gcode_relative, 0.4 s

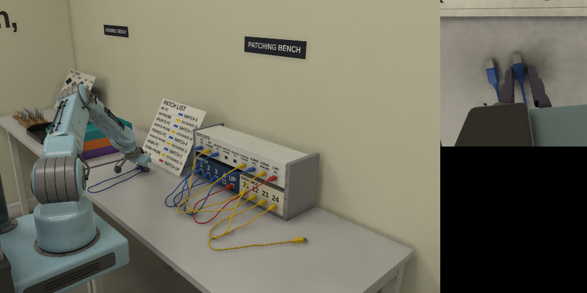R 574 482 766, 49 10 -86, 21 -98 0, 22. Base. Camera -250 -969 1446, 62 71 -33, 75 -66 0

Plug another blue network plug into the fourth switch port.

G91 G1 X0.2 Y0.3 Z-0.2 A0.0 B0.0 C0.0 S8.0
